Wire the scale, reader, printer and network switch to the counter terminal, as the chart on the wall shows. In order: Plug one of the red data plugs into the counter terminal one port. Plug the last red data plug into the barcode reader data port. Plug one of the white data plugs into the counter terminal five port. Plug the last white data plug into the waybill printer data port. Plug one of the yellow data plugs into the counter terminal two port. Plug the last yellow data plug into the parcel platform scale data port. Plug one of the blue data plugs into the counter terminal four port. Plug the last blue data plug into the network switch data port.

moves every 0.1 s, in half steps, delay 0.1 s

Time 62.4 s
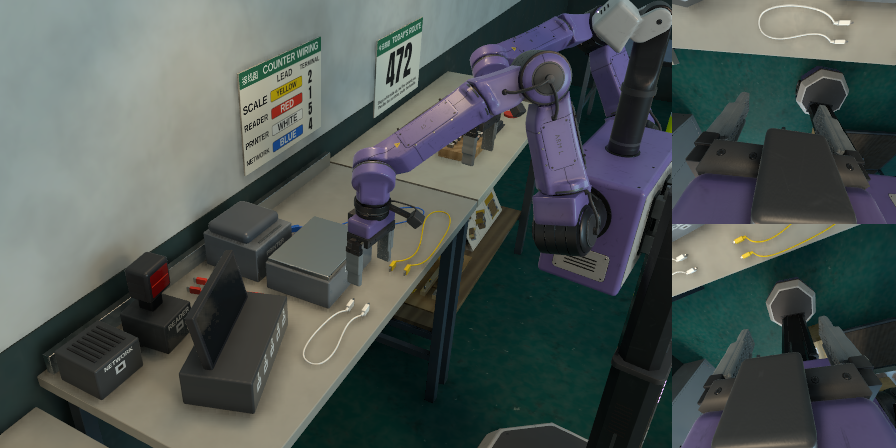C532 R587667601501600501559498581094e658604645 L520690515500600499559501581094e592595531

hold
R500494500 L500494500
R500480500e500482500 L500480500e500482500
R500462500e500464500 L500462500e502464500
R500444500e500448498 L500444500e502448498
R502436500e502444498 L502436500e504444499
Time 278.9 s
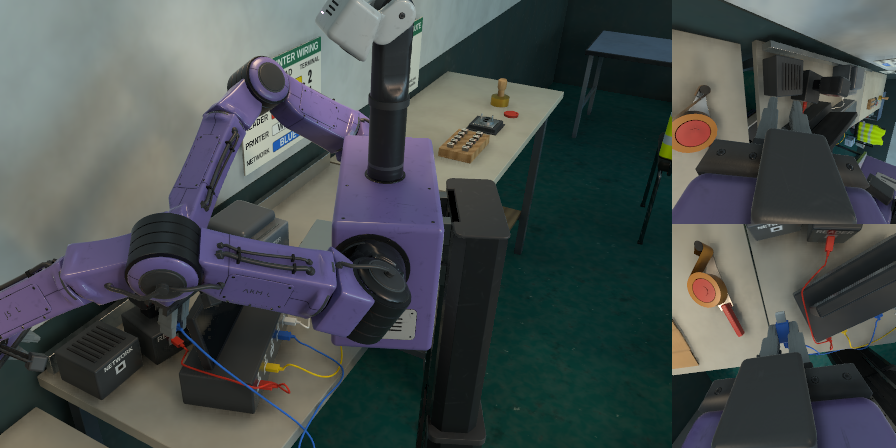C532 R431692472484598511549498587016e467604539 L372691461499570571554441560020e449618421

hold
hold
hold
hold
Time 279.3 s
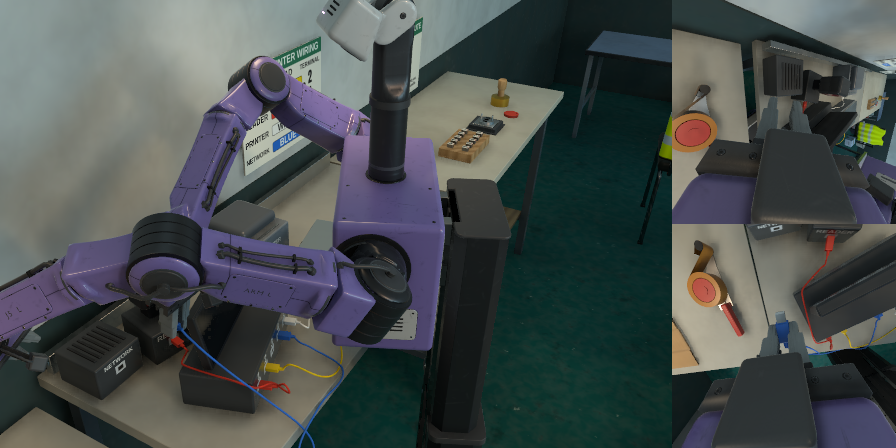C532 R431692472484598511549498587016e467604539 L372691461498570571554441560020e449618421

hold
hold
hold
hold
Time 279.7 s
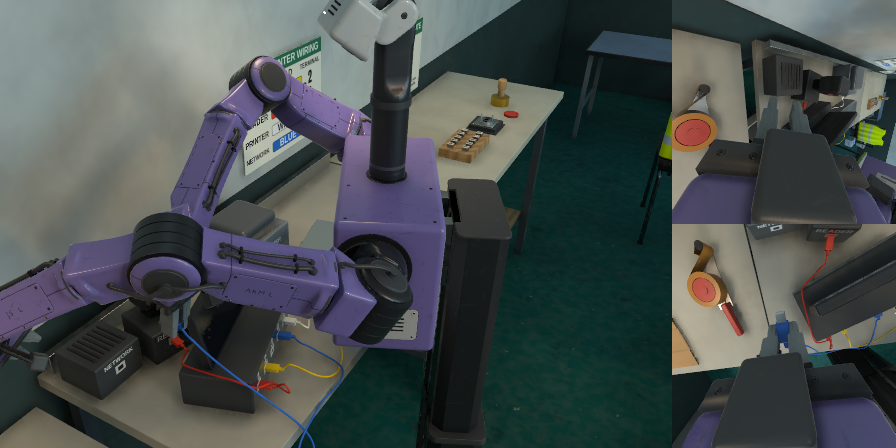C532 R431692472483598511549498587016e467604539 L372691461498570571554441560020e449618421

hold
R483494513 L501506525500500500480
R462494526 L502516549
R435494545 L501532580
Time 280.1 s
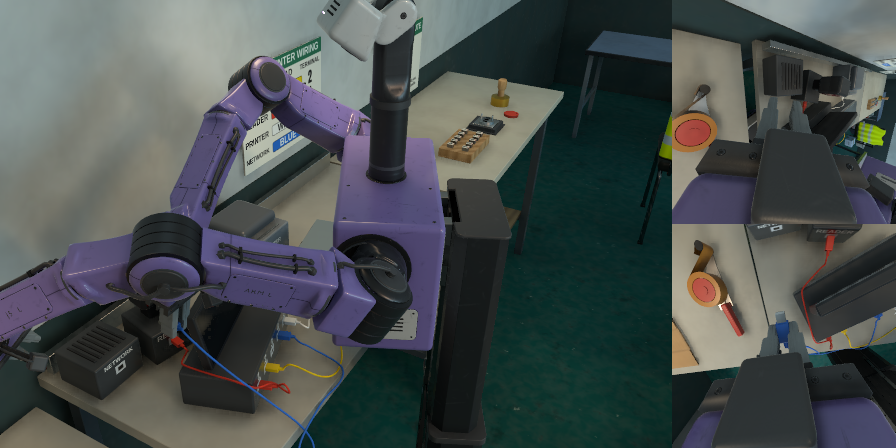C532 R431692472483598511549498587016e467604539 L372691461498570571554441560009e449618421

R420500558e475518540 L501542598
R411504563e472526543 L499550610
R408514564 L497554616
R416532558 L498558614
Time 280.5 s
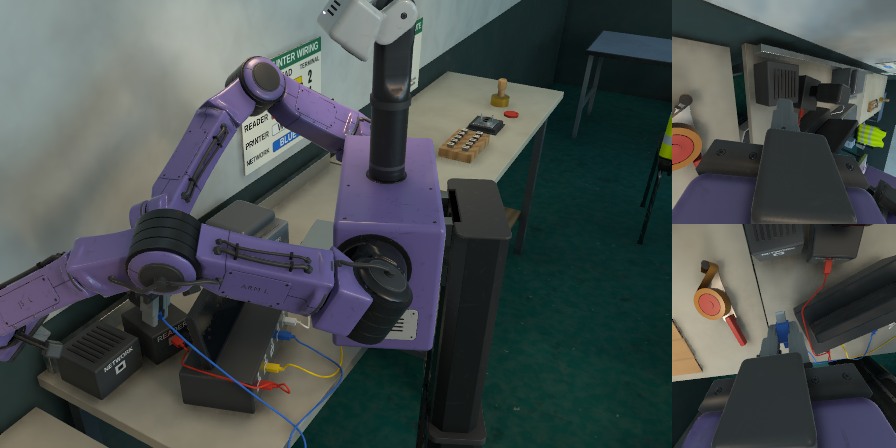C532 R419691480484598511549498587016e463606545 L372697476499570571554441560000e447621428

R423554551 L497560608
R438576540e469554512 L499574590
R452590531 L500588567
R467588519 L500592539
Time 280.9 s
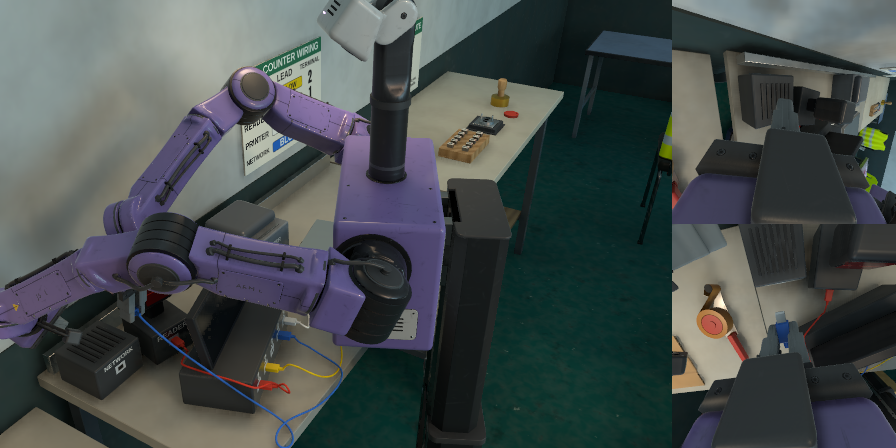C532 R406700490484598511549498587016e457616549 L372708494499570571554441560000e443632439

R479574512 L501582516
R489546506 L502554502
hold
hold
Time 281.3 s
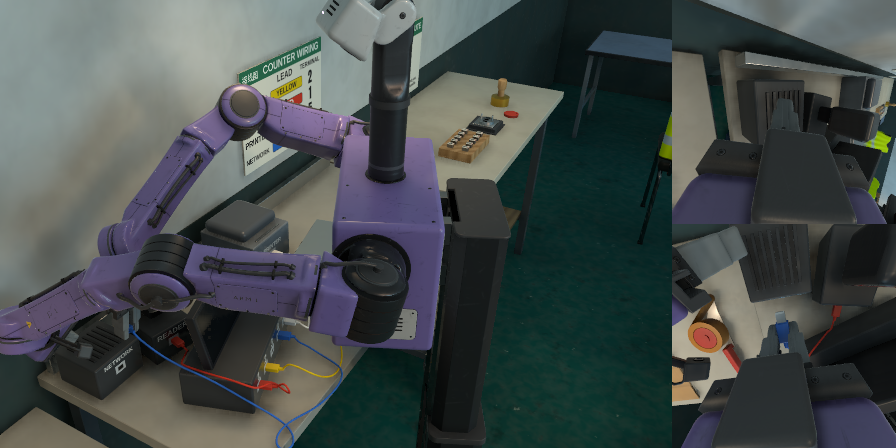C532 R402711492484598511549498587016e455621548 L372720498499570571554440559000e442639441

hold
hold
hold
hold
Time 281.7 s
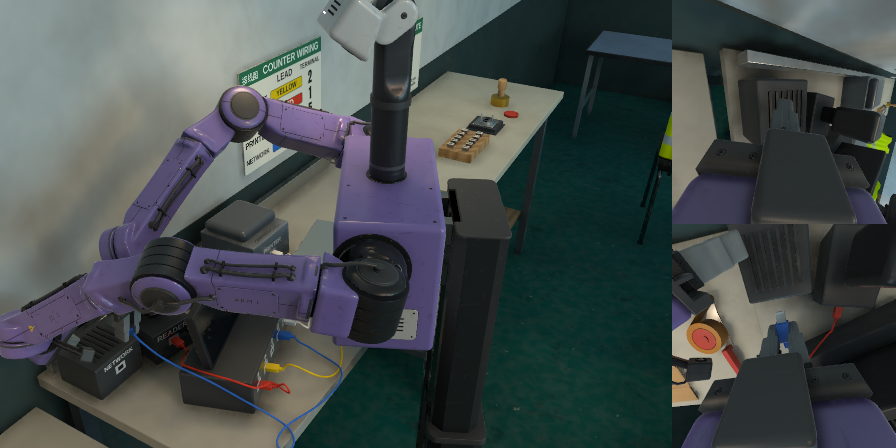C532 R402712492483598511549498587016e455621548 L372721498498570571554441560000e442640441

R500528498 L498510498500502500500
R503556497e490536492 L498518498
R505586495498502498500 L500524498
R506600493 L498520498
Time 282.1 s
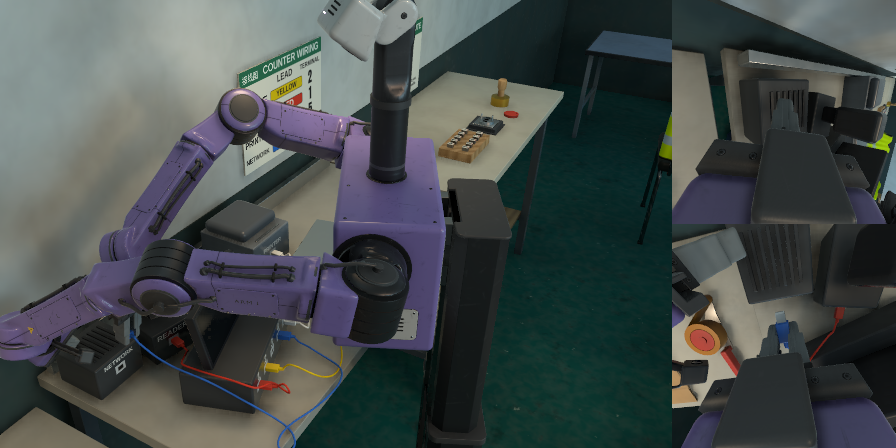C532 R402715492484598511549498587016e455623547 L372722498499570571555441559000e442642441

R503600495 L500516500
R503594497 L500514500
R498578502e493552486 L502514500
R495562503e493546492 L502512500
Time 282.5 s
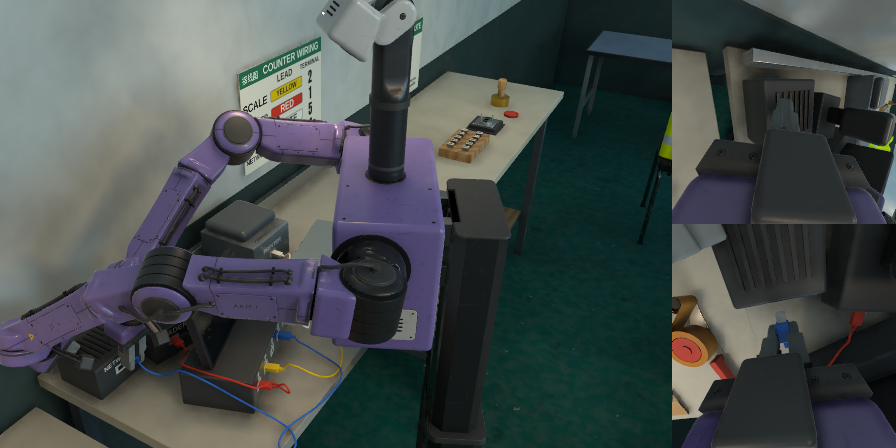C532 R402731491485598511550498587016e453633544 L372725497499570571555441559000e442645441

R495540505
hold
L500506500
hold
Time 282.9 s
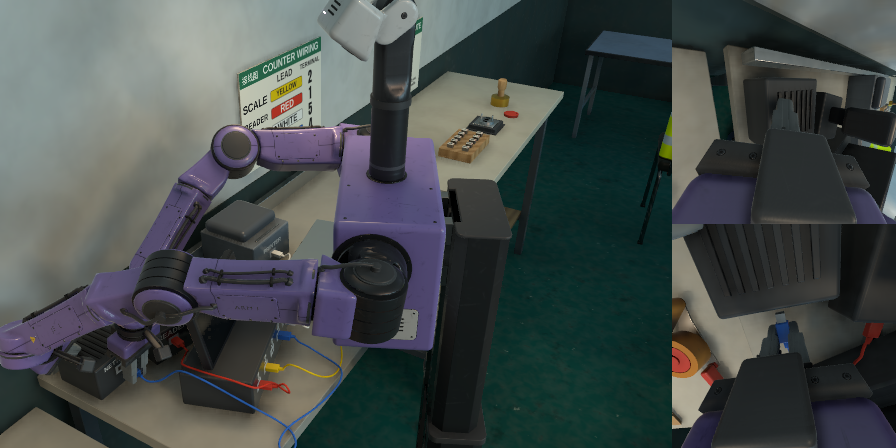C532 R402739491485598511549498587016e452639543 L372726497499570571555441559000e442646441

hold
hold
L500510500
L500514500
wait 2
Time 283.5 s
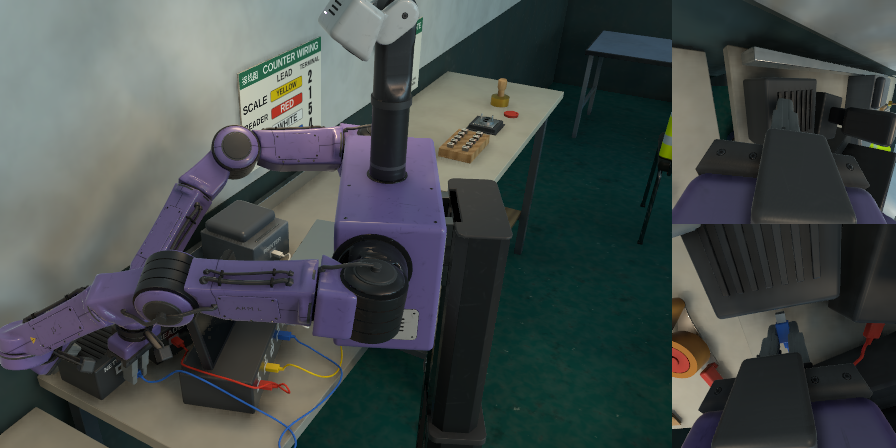C532 R402739491485598511549498587016e452639543 L372726497499570572555441559000e442646441

hold
R496502501
R494504501
R489508502502500500500
R487510503
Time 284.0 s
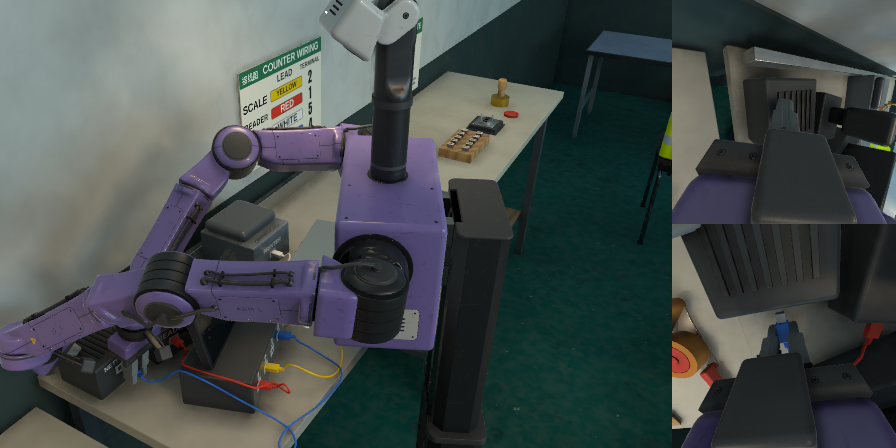C532 R402739491485598511549498587016e452639543 L372726497499569572555440559000e442647441

R485508503
R485506505500500502500
R484502507
R484502507
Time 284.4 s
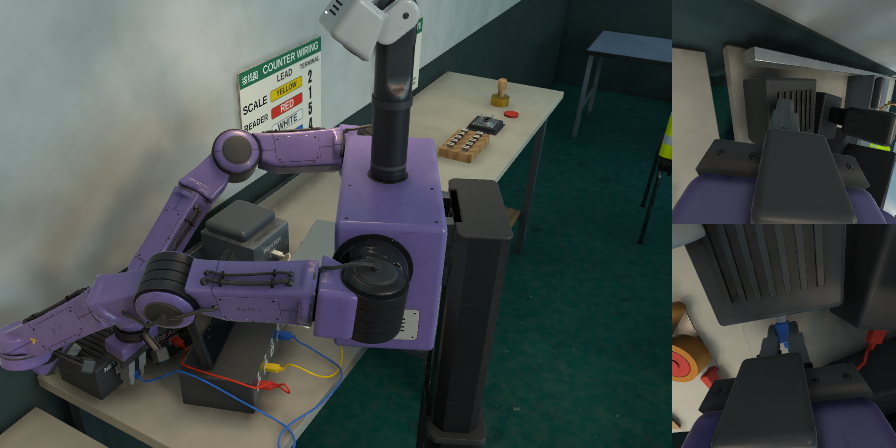C532 R400740492484598511549498587016e452641542 L372726497499569572555440559000e442647441

R484502509
R482502508
R482504508
R482504508
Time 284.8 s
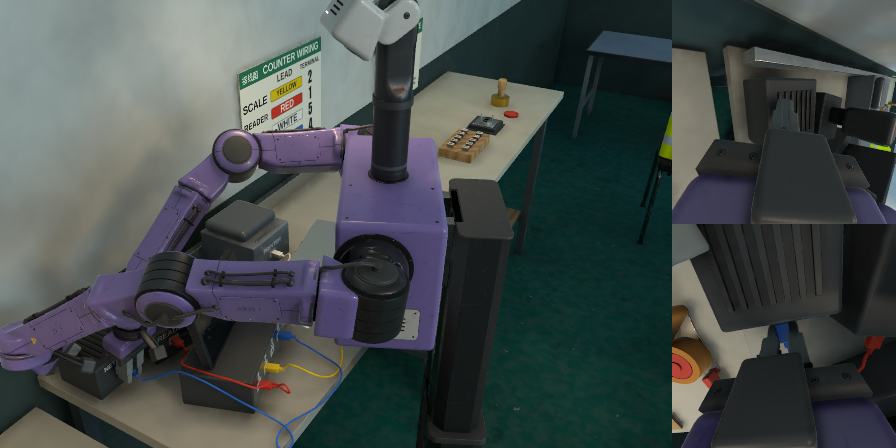C532 R398740493484598511550498587016e452641542 L372726497498570572555440559000e442647441

R480504508
R477504509
R475504511
R477504511
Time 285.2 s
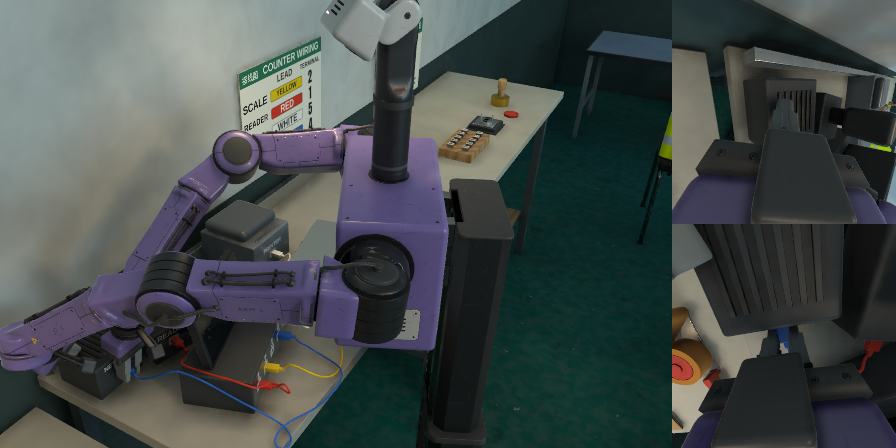C532 R397740494484598511550498587016e452642543 L372726497498569572555441559000e442647441

hold
R496504501500500500500 L494504501500500500500
hold
hold
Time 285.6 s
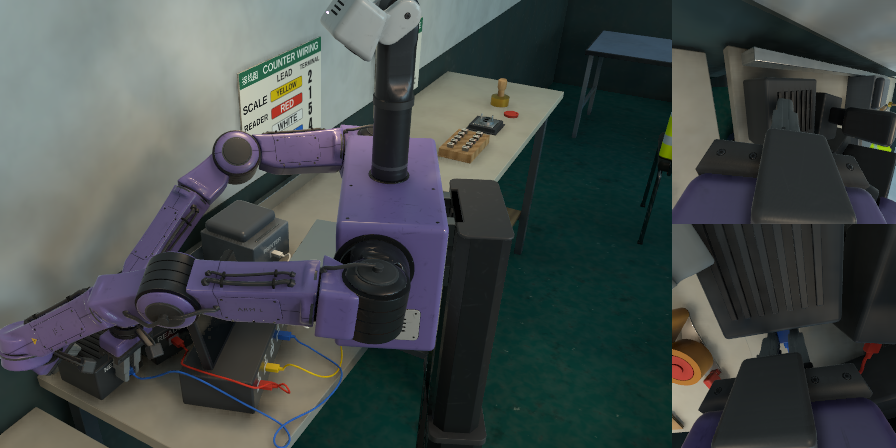C532 R397740494485598511549498587016e452642543 L372726497498569572555441559000e442647441

hold
hold
hold
R498502500 L500498500
hold
